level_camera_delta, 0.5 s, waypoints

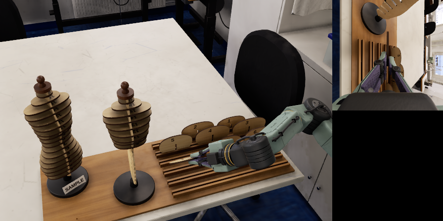R 91 793 756, -58 63 52, -22 -73 65, 4. Base. Camera 950, 0 62 78, 100 0 0

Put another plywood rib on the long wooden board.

R556535605436501478496 B500500500
